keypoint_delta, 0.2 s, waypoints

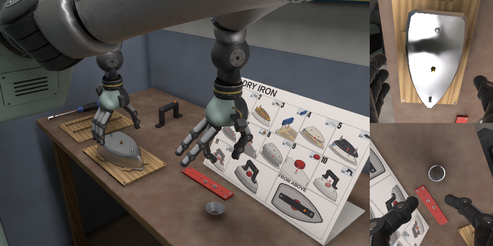R 89 373 614, 0 100 0, -97 0 -26, 36, tips 0 -28 145, 23 102 130, 0 26 146, -23 102 129. L -216 447 885, 0 100 0, 76 0 65, 120, tips 0 70 145, 23 -68 147, 0 -68 147, -23 -68 147. Base. Camera 550, 0 43 90, 100 1 0

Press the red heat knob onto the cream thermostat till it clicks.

R500500500505500501496500499t500499500i500501500m500500500r500501499 L500491501500500500500499500t500501500i500500500m500500500r500501500 B500500500
